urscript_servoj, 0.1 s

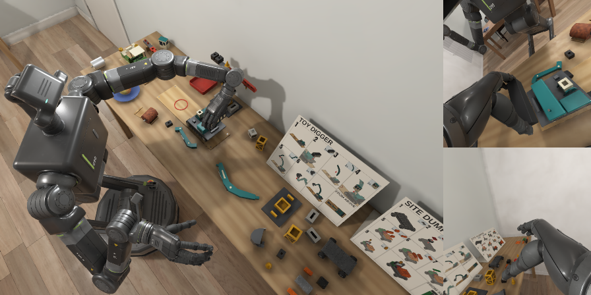R joints 29 35 7 140 6 -82 75, 489 -337 376, 87 20 -44, 43 -75 50, 96, tips 15 -12 123, 21 106 124, 4 106 125, -13 107 122, -28 104 102. L joints 95 28 -90 47 123 -108 -116, 537 224 180, 1 0 -100, 76 65 1, 96, tips 15 16 121, 22 -114 121, 5 -111 124, -13 -103 122, -28 -100 105. Torso joints 255. Base. Camera 544 -479 1138, 2 49 -87, 100 -3 0
servoj([0.4983, 0.6108, 0.1153, 2.4485, 0.1113, -1.4370, 1.3137]) # right
rq_move(0) # right
set_thumb([0.015, -0.012, 0.123]) # right
set_index([0.021, 0.106, 0.124]) # right
set_middle([0.004, 0.106, 0.125]) # right
set_ring([-0.013, 0.107, 0.122]) # right
set_little([-0.028, 0.104, 0.102]) # right
servoj([1.6516, 0.4888, -1.5731, 0.8190, 2.1465, -1.8798, -2.0169]) # left
rq_move(0) # left
set_thumb([0.015, 0.016, 0.121]) # left
set_index([0.022, -0.114, 0.121]) # left
set_middle([0.005, -0.111, 0.124]) # left
set_ring([-0.013, -0.103, 0.122]) # left
set_little([-0.028, -0.100, 0.105]) # left
set_torso([0.255])
set_base([0.000, 0.000, 0.0000])

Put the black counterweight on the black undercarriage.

servoj([0.5228, 0.5301, -0.1090, 2.4616, -0.1050, -1.4268, 1.3035]) # right
servoj([1.5919, 0.4898, -1.5687, 0.8247, 2.1096, -1.8293, -2.0516]) # left
set_thumb([0.013, 0.001, 0.123]) # left
set_index([0.020, -0.083, 0.129]) # left
set_middle([0.005, -0.097, 0.126]) # left
set_little([-0.028, -0.102, 0.104]) # left
set_base([0.000, 0.000, -0.0002])
